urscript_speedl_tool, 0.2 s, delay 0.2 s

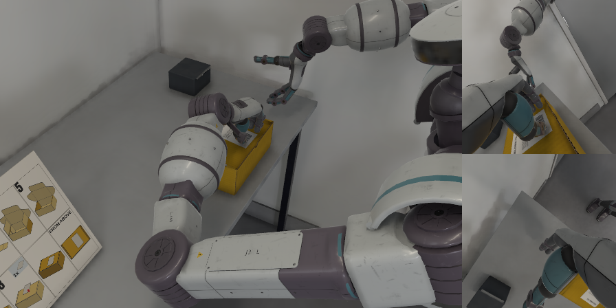R 151 861 1397, -82 45 36, 40 89 -21, 119, tips 21 -14 152, 30 128 154, 6 130 155. L 90 888 1141, 13 95 30, -59 32 -74, 33, tips 18 -32 152, 30 -86 155, 6 -86 155. Base. Camera 1810, 3 65 76, 100 -4 0

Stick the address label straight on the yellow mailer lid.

speedl(in_tool([0.000, 0.000, 0.000, 0.00, 0.00, 0.00]), a=5) # right
rq_move(0) # right
set_thumb([0.000, 0.000, 0.000]) # right
set_index([0.000, 0.000, 0.000]) # right
set_middle([0.000, 0.000, 0.000]) # right
speedl(in_tool([-0.012, -0.074, 0.009, 0.00, 0.00, 0.00]), a=5) # left
rq_move(163) # left
set_thumb([0.006, 0.000, 0.003]) # left
set_index([0.000, 0.000, 0.000]) # left
set_middle([0.000, 0.000, 0.000]) # left
set_base([0.000, 0.000, 0.00])
